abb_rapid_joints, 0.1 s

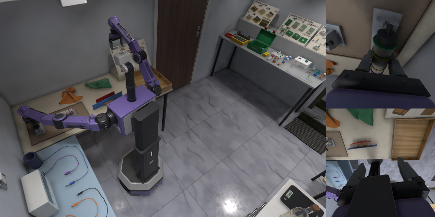R joints 147 4 14 30 60 -162 76, 535 -242 525, 0 0 -100, 0 -100 0, 94. L joints 89 50 78 30 -47 -81 -8, 642 579 80, 28 -5 -96, 15 99 0, 47. Torso joints 730. Base. Camera -757 579 1372, 44 -51 -73, -71 -70 6
T_ROB_R: MoveAbsJ [147.0,3.5,13.6,30.3,60.4,-161.6,76.2], vmax, fine, tool0;
T_ROB_R: g_MoveTo 94.0;
T_ROB_L: MoveAbsJ [88.9,49.6,77.7,30.3,-47.3,-80.8,-7.9], vmax, fine, tool0;
T_ROB_L: g_MoveTo 46.6;
Set_torso [730.5];
Set_base [0.0,0.0,0.0];

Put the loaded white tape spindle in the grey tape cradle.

T_ROB_R: MoveAbsJ [147.2,3.6,13.6,30.6,60.1,-161.2,75.8], vmax, fine, tool0;
T_ROB_L: MoveAbsJ [88.6,52.1,77.3,34.5,-48.4,-77.3,-8.0], vmax, fine, tool0;
T_ROB_L: g_MoveTo 23.5;
